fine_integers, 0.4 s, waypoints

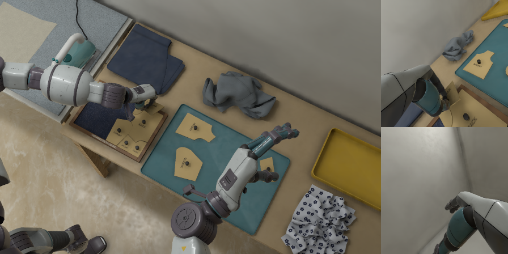R 721 -220 1575, 94 -15 -30, 34 39 85, 119, tips 21 -14 152, 30 130 154, 6 130 154. L 616 343 888, 0 0 -100, -99 -17 0, 1, tips 22 -44 153, 24 -76 154, 9 -55 79. Camera 395 -351 2489, 19 30 -93, 86 -52 1
72094,-22016,157509,11460,15572,6487,11900,2133,-1358,15191,2991,12967,15357,577,13032,15449,61642,34300,88764,-23987,20218,-36,51,2152,-4444,15255,2373,-7555,15427,909,-5514,7871

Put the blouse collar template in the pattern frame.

72070,-22016,157563,11476,15561,6471,11900,2126,-1344,15195,2996,12954,15362,572,13023,15453,52331,46979,88183,-24175,20290,151,19,2235,-5178,15031,2470,-6776,15207,908,-5521,7870
